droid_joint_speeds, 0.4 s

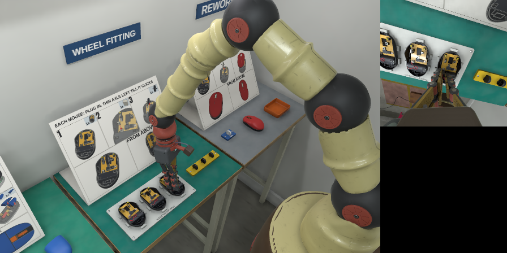R joints 2 35 19 100 2 39 -11, 523 -6 41, -24 3 -97, 13 -99 -6, 6. Torso joints 258. Base. Camera 149 563 910, 38 -65 -66, -82 -56 8

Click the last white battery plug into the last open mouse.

[0.01, 0.11, -0.06, -0.13, 0.01, 0.27, 0.03, 0.96, 0.000, 0.000, 0.000, 0.000]
